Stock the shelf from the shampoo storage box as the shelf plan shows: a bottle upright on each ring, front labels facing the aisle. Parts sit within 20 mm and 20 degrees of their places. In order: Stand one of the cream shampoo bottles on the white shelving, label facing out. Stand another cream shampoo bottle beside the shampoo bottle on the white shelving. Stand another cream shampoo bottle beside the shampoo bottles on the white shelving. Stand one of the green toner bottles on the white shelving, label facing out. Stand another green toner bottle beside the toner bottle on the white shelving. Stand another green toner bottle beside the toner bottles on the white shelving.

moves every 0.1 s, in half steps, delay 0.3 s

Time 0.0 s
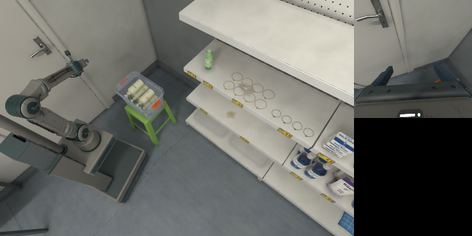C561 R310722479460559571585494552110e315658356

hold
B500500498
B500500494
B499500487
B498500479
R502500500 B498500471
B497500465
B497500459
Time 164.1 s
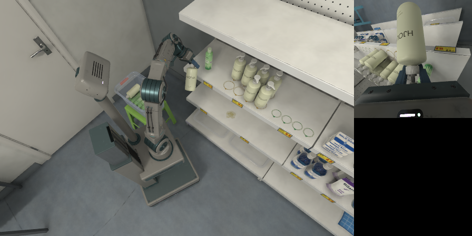C561 R512716450561579491448548571028e457661369

R592472469539532478500
R591472472539530476500
R589474472538528474500
R589480472534522472500
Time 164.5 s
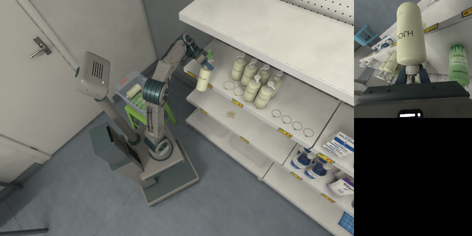C561 R533711441568572486481535592028e459661368

R589484472529514475500
R584494471518500483500
R579502472511488490500
R575510472505478495500
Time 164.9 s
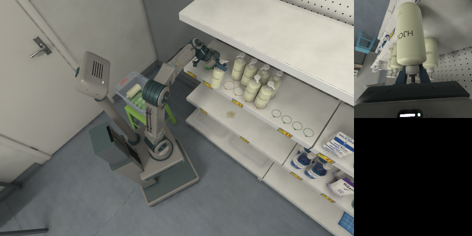C561 R552707435578561491504510599028e460661366

R569514475502472500500
R557514479500476500500
R544508483500482500500
R533506489
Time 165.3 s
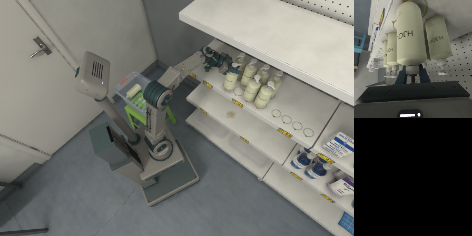C561 R569707429584554500500500600028e462661363

R528504487
R515504494
R504500497
hold
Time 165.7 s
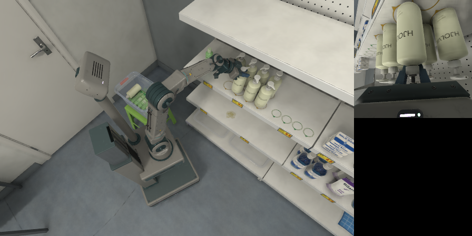C561 R579710425583554511487500599028e465661362

hold
R500498500498498502500
hold
R500498500500500500500
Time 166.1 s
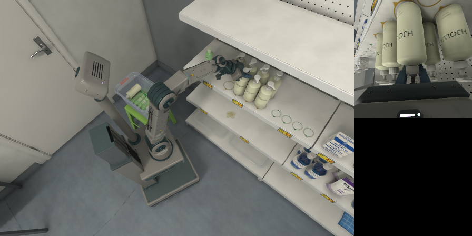C561 R582711424583554511487500599028e466662362

R498502500
R498506500
R498510498
R498510498
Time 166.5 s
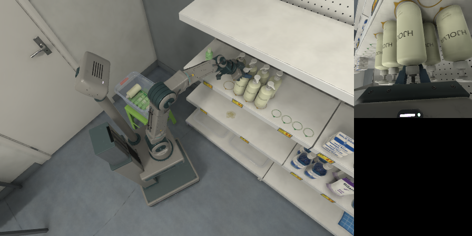C561 R582711424583555511487501599028e466662362

R500498500
R500498500
hold
hold
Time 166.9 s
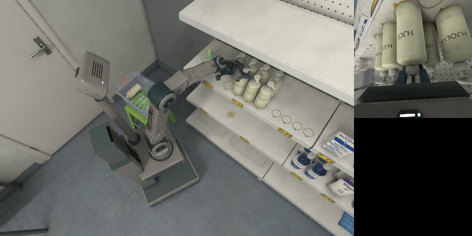C561 R582712424583554511487500599028e466662362

hold
hold
R500500498500500500515
R500500498500500500513
hold
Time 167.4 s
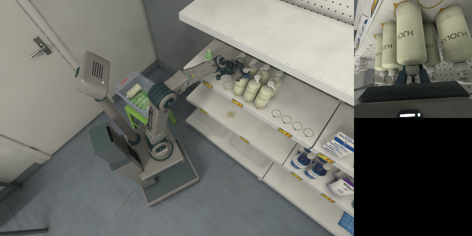C561 R582712424583555511487501599028e466662362

hold
R496498501
R477484497
R452468493
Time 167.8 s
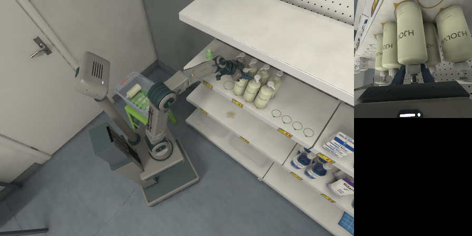C561 R582712424583555511487501599041e466662362

R429454489
R421448486500502500500
R427460473496510503500
R438480467493514505500
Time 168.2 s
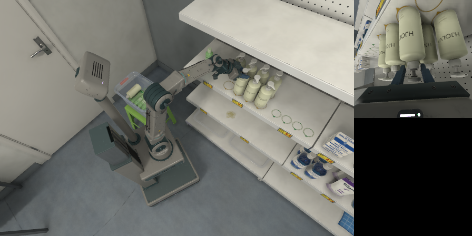C561 R575707423583555511487500599041e462661360

R449508496485494510500
R450528532476470516500
R452538556470456517500
R453538562470452515500
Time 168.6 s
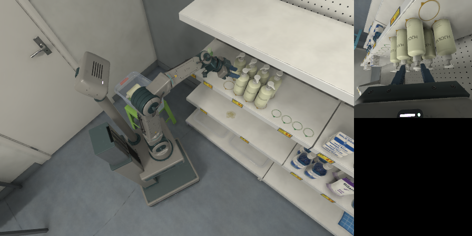C561 R561701418582557505492503600041e451658354

R453536564472452513500
R451536562471452511500
R448538559471450507500
R446540553470450505500
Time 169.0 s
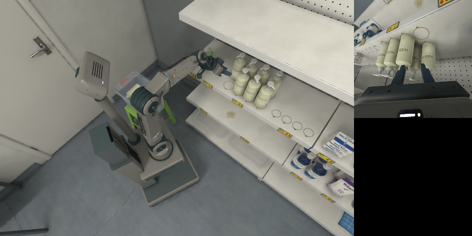C561 R551708430572567516461520590041e450658355

R443540547472448502500
R440540544474448502500
R437542538476448502500
R435544535478446501500
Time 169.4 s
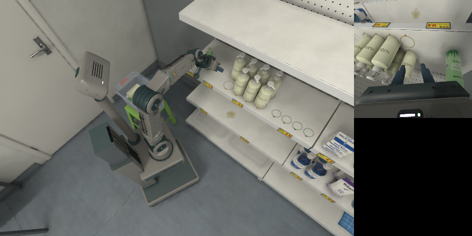C561 R540716441561575525432534565041e452659357

R434546529478446501500
R430544521480446501500
R429546515480446501500
R427546513482444501500
